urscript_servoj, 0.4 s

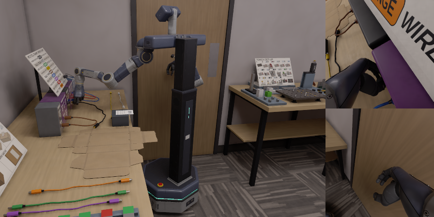R joints 95 30 -61 123 50 -95 4, 379 -331 172, 2 21 -98, 100 -9 0, 28, tips 15 25 124, 24 68 125, 6 69 125, -10 40 66, -21 39 60. L joints 63 59 -59 54 33 -95 136, 477 576 53, 45 -5 -89, 80 -43 42, 15, tips 15 -30 124, 24 -60 125, 6 -61 125, -10 -43 56, -22 -42 50. Torso joints 653. Base. Camera -1272 1283 667, 69 -64 -35, -67 -74 2
servoj([1.6627, 0.5219, -1.0696, 2.1480, 0.8647, -1.6660, 0.0623]) # right
rq_move(179) # right
set_thumb([0.015, 0.025, 0.124]) # right
set_index([0.024, 0.068, 0.125]) # right
set_middle([0.006, 0.069, 0.125]) # right
set_ring([-0.010, 0.040, 0.066]) # right
set_little([-0.021, 0.039, 0.060]) # right
servoj([1.0947, 1.0221, -1.0279, 0.9363, 0.5701, -1.6597, 2.3823]) # left
rq_move(214) # left
set_thumb([0.015, -0.030, 0.124]) # left
set_index([0.024, -0.060, 0.125]) # left
set_middle([0.006, -0.061, 0.125]) # left
set_ring([-0.010, -0.043, 0.056]) # left
set_little([-0.022, -0.042, 0.050]) # left
set_torso([0.653])
set_base([0.000, 0.000, 0.0000])

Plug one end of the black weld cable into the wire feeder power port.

servoj([1.6607, 0.5226, -1.0701, 2.1478, 0.8633, -1.6656, 0.0640]) # right
set_thumb([0.015, 0.026, 0.124]) # right
set_middle([0.006, 0.068, 0.125]) # right
set_ring([-0.010, 0.041, 0.065]) # right
servoj([1.0808, 1.0391, -1.0197, 0.8996, 0.5746, -1.6478, 2.3693]) # left
rq_move(254) # left
set_thumb([0.020, -0.062, 0.111]) # left
set_index([0.021, -0.046, 0.119]) # left
set_middle([0.005, -0.045, 0.118]) # left
set_little([-0.021, -0.042, 0.051]) # left
